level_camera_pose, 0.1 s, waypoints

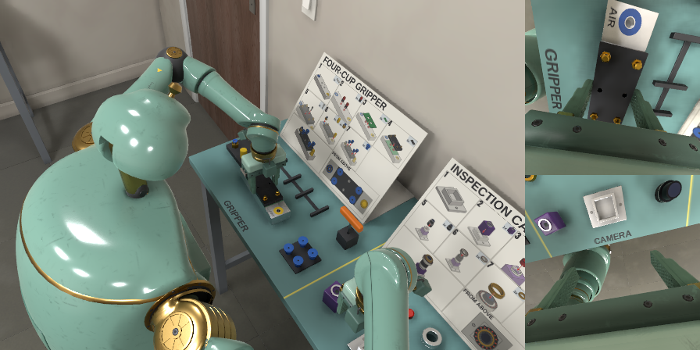R 184 832 372, -1 100 0, 50 0 -87, 110. L 4 980 873, 0 100 0, 90 -1 44, 58. Base. Camera 1828, 0 73 68, 100 0 0
R546708343499600500550500413110 L501745468500600500590499544058 B500500500

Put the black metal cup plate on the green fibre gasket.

R546708343500600500550500413110 L501745468501600500590499544071
